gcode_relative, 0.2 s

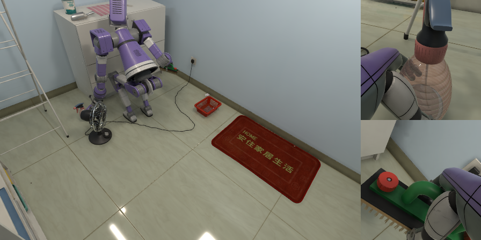R 143 -490 333, 0 0 -100, 47 -88 0, 48, tips 15 14 124, 20 77 125, 4 77 125, -13 77 121. L 285 455 44, 48 39 -79, 63 -78 0, 81, tips 16 -1 124, 21 -97 125, 4 -97 125, -12 -92 121. Base. Camera -1439 802 1541, 51 -51 -70, -65 -76 8

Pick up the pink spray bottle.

T1 G91 G1 X0.0 Y0.0 Z0.0 A0.0 B0.0 C0.0 S32.7
T2 G91 G1 X0.0 Y-0.3 Z6.4 A0.0 B0.0 C0.0 S66.2
T2 M100 (index) -0.3 1.3 -0.5
T2 M100 (middle) 0.0 1.4 -0.3
T2 M100 (ring) 0.0 3.5 0.0
